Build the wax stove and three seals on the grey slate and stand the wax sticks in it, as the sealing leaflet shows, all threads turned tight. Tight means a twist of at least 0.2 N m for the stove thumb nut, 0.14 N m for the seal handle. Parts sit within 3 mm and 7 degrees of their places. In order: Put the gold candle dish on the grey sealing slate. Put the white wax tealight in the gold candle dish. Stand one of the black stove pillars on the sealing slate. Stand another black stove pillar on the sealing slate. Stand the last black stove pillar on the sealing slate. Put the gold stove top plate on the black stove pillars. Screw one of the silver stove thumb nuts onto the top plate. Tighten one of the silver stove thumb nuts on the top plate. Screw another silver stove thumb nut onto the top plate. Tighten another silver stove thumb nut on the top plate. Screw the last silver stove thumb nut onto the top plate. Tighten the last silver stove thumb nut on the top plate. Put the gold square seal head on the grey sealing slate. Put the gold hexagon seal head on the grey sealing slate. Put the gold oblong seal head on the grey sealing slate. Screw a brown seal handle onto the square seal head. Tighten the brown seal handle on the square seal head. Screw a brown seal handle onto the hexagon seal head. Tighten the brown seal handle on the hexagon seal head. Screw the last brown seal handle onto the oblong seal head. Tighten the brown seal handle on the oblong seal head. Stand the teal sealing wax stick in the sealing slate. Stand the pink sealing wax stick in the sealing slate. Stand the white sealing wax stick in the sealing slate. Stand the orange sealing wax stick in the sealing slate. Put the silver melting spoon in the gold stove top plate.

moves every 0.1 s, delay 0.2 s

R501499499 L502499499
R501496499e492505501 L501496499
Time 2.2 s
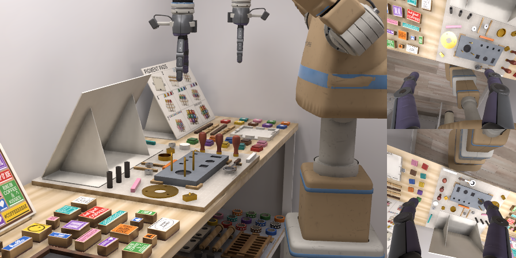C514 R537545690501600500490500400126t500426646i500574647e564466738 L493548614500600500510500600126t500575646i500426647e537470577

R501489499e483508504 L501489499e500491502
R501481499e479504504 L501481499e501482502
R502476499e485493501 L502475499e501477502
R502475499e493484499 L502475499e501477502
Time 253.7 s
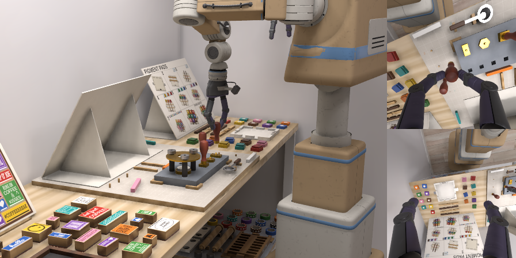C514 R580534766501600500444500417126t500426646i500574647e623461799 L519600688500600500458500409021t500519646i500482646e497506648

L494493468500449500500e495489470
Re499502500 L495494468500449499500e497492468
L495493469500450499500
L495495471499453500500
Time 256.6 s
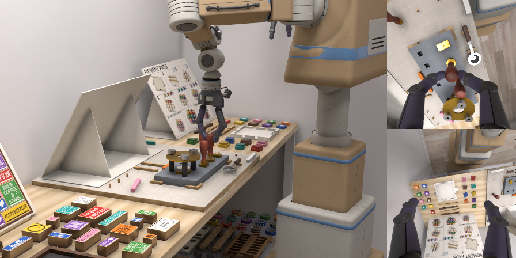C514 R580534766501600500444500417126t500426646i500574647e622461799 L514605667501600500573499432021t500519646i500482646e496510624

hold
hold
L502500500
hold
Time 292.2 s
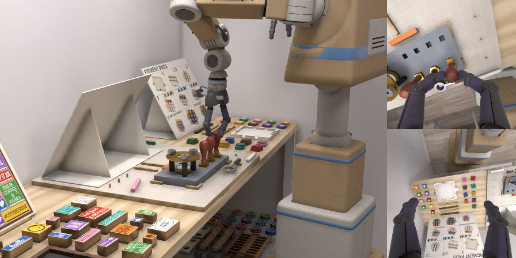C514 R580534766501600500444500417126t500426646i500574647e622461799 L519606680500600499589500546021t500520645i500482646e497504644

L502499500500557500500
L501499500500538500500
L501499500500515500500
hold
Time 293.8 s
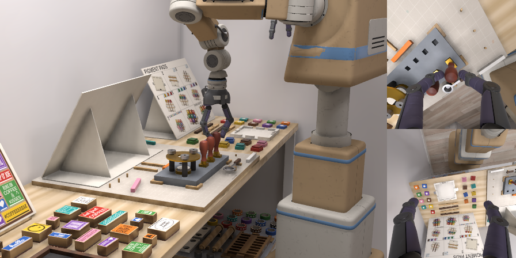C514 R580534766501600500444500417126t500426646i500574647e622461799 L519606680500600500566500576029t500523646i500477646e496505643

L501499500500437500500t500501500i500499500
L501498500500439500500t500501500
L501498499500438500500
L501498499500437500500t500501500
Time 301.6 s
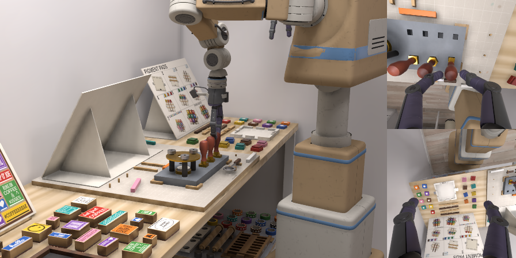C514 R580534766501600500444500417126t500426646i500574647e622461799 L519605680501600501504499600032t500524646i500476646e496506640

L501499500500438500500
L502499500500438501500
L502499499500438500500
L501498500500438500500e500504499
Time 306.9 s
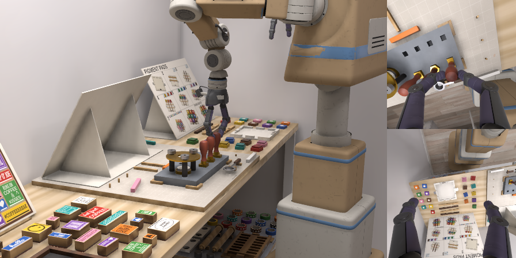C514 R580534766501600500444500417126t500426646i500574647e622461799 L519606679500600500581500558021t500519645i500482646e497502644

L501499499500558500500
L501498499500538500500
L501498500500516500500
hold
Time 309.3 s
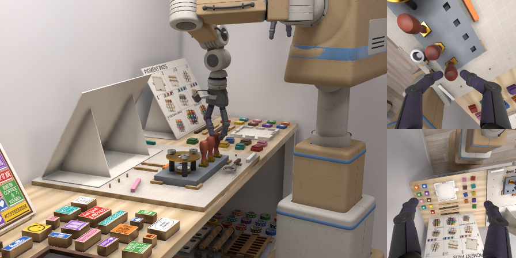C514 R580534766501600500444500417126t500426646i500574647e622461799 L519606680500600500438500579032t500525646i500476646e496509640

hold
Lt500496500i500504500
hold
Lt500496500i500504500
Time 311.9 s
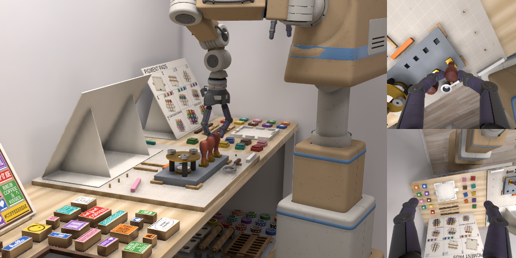C514 R580534766501600500444500417126t500426646i500574647e622461799 L519606680500600500585500553021t500519645i500481646e496505642

L501489499500500500500t500504500i500497500
L501482499500499500500
L501478500500497500500i500498500
L500478501500494501500t500502500i500498500
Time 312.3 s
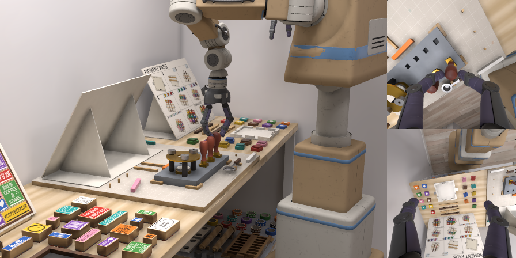C514 R580534766501600500444500417126t500426646i500574647e622461799 L519602680500600501585500553028t500523645i500478646e496503641

L494485507501484503500i500498500
L488492514503472504500
L482500520506460506500t500501500i500499500e501500509
L479504523509452507500
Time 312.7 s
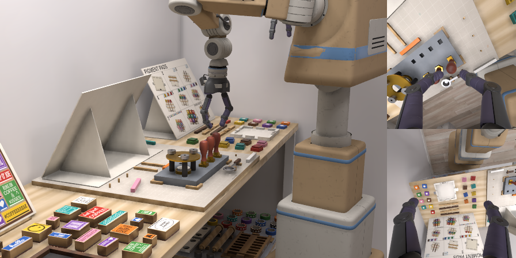C514 R580534766501600500444500417126t500426646i500574647e622461799 L517596682497600502575501566032t500524645i500476646e496499642

L478506525511449507500
L479507525512449505500
L478507525514449504500
L478507524516449504500
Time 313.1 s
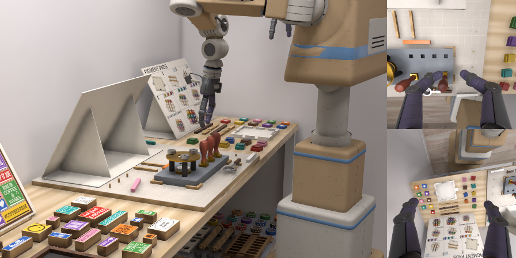C514 R580534766501600500444500417126t500426646i500574647e622461799 L508598692486599508517494598033t500525645i500475646e497502647

L478507525518449504500
L478507525520451503500
L477508525522450501500e504518509
L478507525523452500500
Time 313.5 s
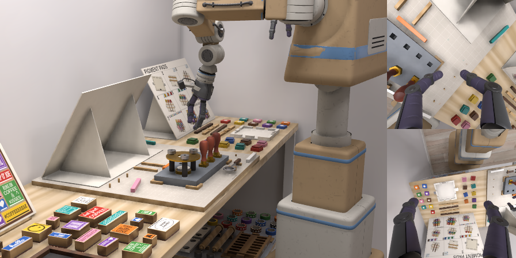C514 R580534766501600500444500417126t500426646i500574647e622461799 L498602703473595515449472581033t500525645i500475646e498510650

L477507525525452500500
L478507525526454499500
L478508524528454498500
L478507525530455497500
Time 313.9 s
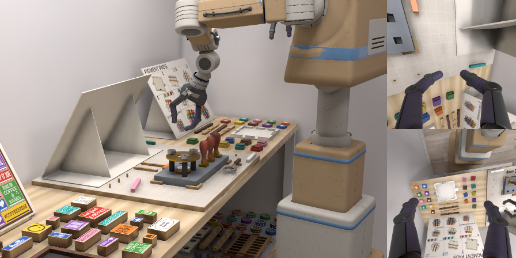C514 R580534766501600500444500417126t500426646i500574647e622461799 L487606715459588523411456509033t500525645i500475646e500518653

L477508525532456496500
L477508525533457496500
L476511524531462496500
L477513522528468496500e513522510
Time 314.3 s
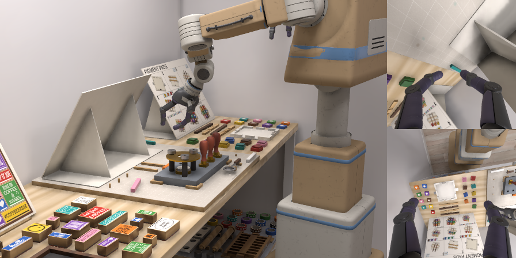C514 R580534766501600500444500417126t500426646i500574647e622461799 L477609726447580529426474438033t500525645i500475646e504530655

L478516518521478497500
L483516513513488499500
L489514507506496500500
L494511504
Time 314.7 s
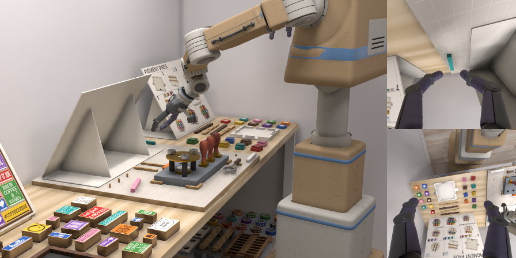C514 R580534766501600500444500417126t500426646i500574647e622461799 L468616734441574532451499413033t500525645i500475646e509537659

L497508501
L500506500
hold
L502500498500500500500
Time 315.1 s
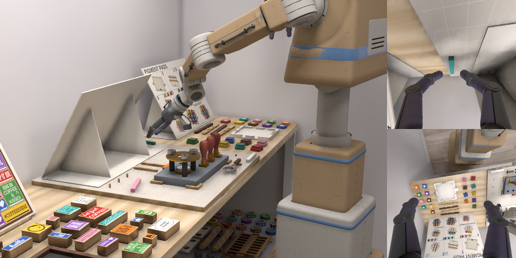C514 R580534766501600500444500417126t500426646i500574647e622461799 L466620736440573533451500413033t500525645i500475646e512539662

hold
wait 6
Lt500496500i500505500
hold
hold
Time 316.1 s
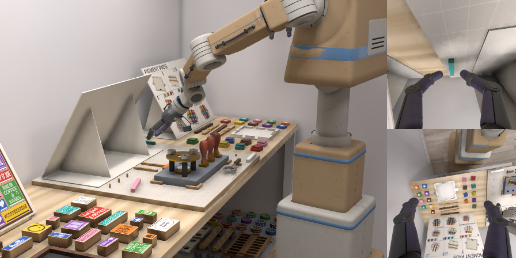C514 R580534766501600500444500417126t500426646i500574647e622461799 L466621735440573533451500413033t500525645i500475646e512540662

Lt500498500i500504499
Lt500492498i500513496
Lt500498500i500504499
L501499498t500493498i500510497
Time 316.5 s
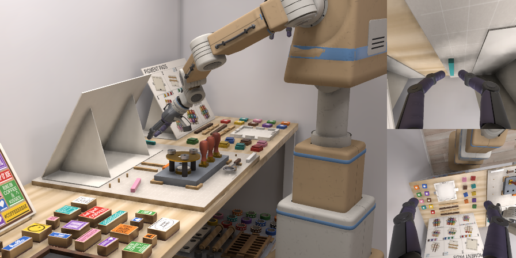C514 R580534766501600500444500417126t500426646i500574647e622461799 L466621735440573533451500413020t500519645i500483645e512540662

Lt500503501i500493502
Lt500503501
hold
L500499499t500502501
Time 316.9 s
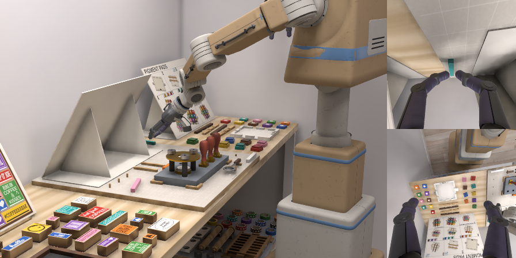C514 R580534766501600500444500417126t500426646i500574647e622461799 L466621735440573533451500413014t500517645i500486645e512540661

hold
L501501499
L501505499
L500509499
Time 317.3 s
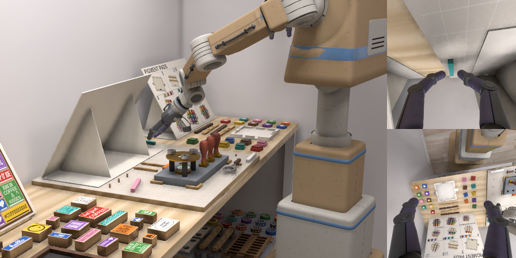C514 R580534766501600500444500417126t500426646i500574647e622461799 L466621735440573533451500413023t500520646i500481646e512540662

L500510500
L500508500
L501506499
hold
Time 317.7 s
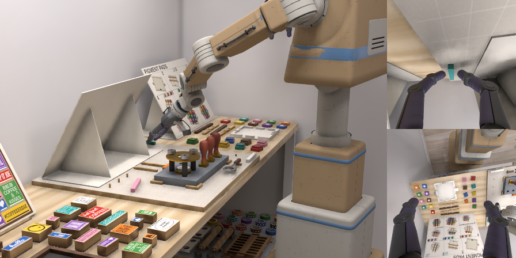C514 R580534766501600500444500417126t500426646i500574647e622461799 L465626736441573533451500413023t500520646i500480646e515542664

L501500498
hold
hold
Lt500496500i500504500
L501500499
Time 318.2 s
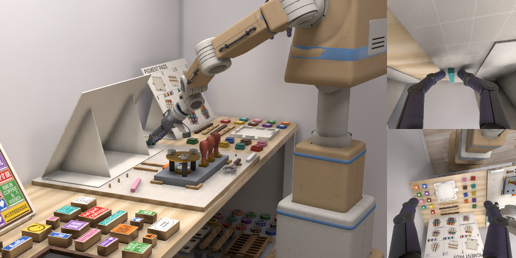C514 R580534766501600500444500417126t500426646i500574647e622461799 L465626736440573533452500413022t500519646i500481646e516543664

Lt500496500
Lt500495500i500504500
Lt500495500i500504500
Lt500495500
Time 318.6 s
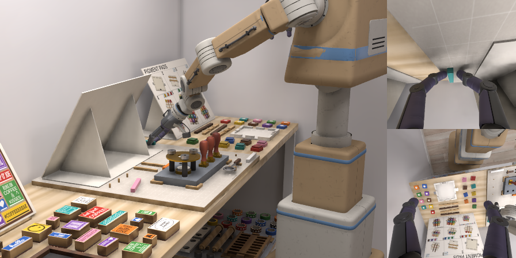C514 R580534766501600500444500417126t500426646i500574647e622461799 L465626735440573533452499412017t500518646i500484646e516543664

Lt500494499i500504500
Lt500493499i500504500
Lt500493499i500504500
L502501501t500498499i500501500
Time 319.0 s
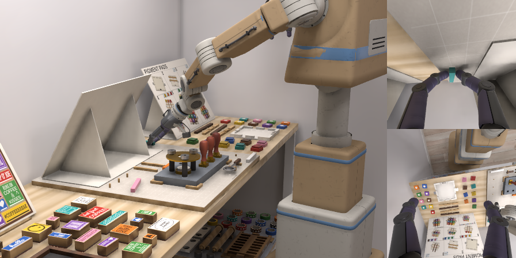C514 R580534766501600500444500417126t500426646i500574647e622461799 L465626735440573532452499412010t500515647i500489647e516543664

Lt500497498
hold
L501496501t500496499
L500488501
L495477502
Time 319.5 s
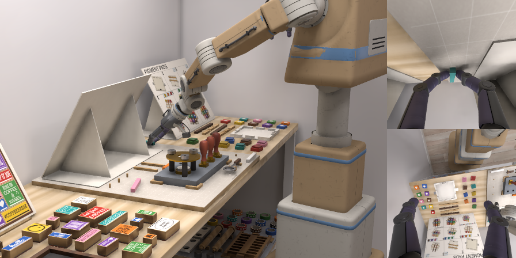C514 R580534766501600500444500417126t500426646i500574647e622461799 L465626735440573533452500413010t500515646i500489647e516543664

L491468504i500502499
L485464508t500499500
L479467510i500503499
L476470512
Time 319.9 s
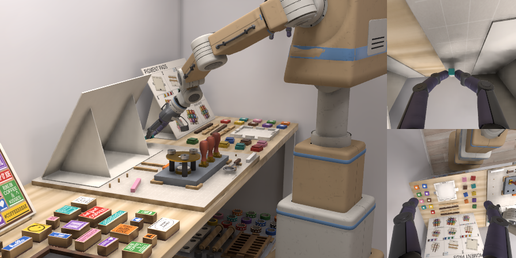C514 R580534766501600500444500417126t500426646i500574647e622461799 L461615738440573533451500413010t500514646i500488647e511537663

L476471513
L480473511
L487480506
L493486502
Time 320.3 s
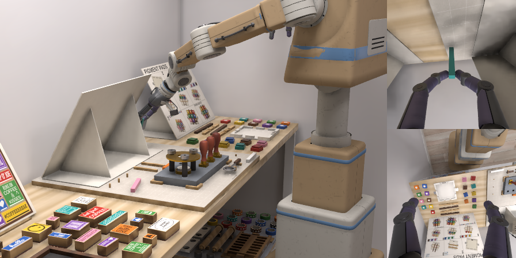C514 R580534766501600500444500417126t500426646i500574647e622461799 L452605743441573533451500413009t500514647i500488647e513530671

hold
hold
hold
hold
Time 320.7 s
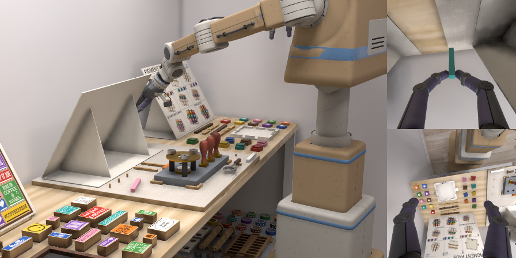C514 R580534766501600500444500417126t500426646i500574647e622461799 L449601745441573533451500413009t500514647i500488647e514529674

hold
L502498497
hold
hold
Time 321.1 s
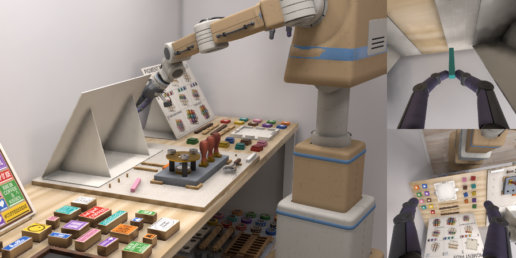C514 R580534766501600500444500417126t500426646i500574647e622461799 L449601744440573533451500413009t500514647i500488647e514529673

hold
L507497492t500496499i500506498
L513497484e482497476
L520496472t500496498i500507497
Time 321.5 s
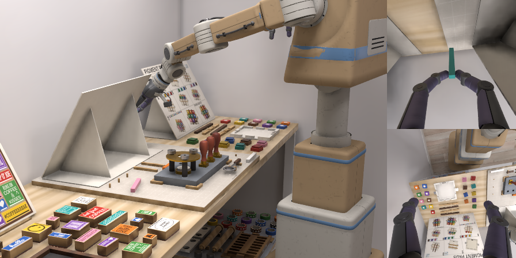C514 R580534766501600500444500417126t500426646i500574647e622461799 L450601744440573533452500413009t500514647i500489647e513529671

L528495462t500495498i500509497
L534494454t500494497i500510496
L538494449t500493498i500510496
L541494446t500492497i500511495e490502451
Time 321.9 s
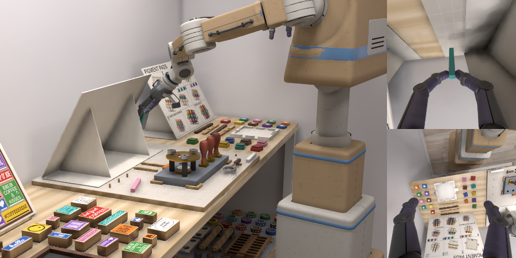C514 R580534766501600500444500417126t500426646i500574647e623461799 L460599730440573533451500413008t500514646i500490646e502528652

L541494446499501499500i500512495e494501456
L538494447496505498500e496498459
L535494446493510497500e497494457
L530493444488519495500
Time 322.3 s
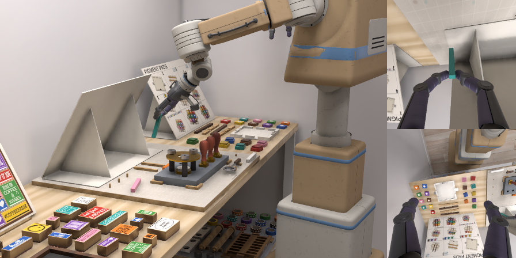C514 R580534766501600500444500417126t500426646i500574647e622461799 L478597705443575534447499415007t500513646i500490646e499528632

L526494444484528493500
L519494447483537492500
L513495454485542491500
L509494460488544492500
